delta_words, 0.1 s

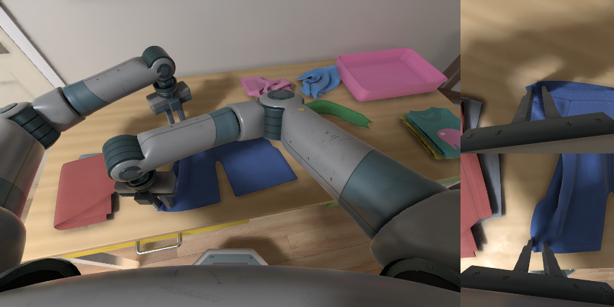R -197 585 200, 0 100 0, 100 0 0, 25. L -191 584 498, 0 100 0, 82 0 58, 24. Base. Head 0 57. Camera 1360, 0 84 54, 100 0 0

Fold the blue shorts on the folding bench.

R down 2 away 1 tipaway 0 close 6 L left 1 down 3 tipaway 0 close 8 B500500500
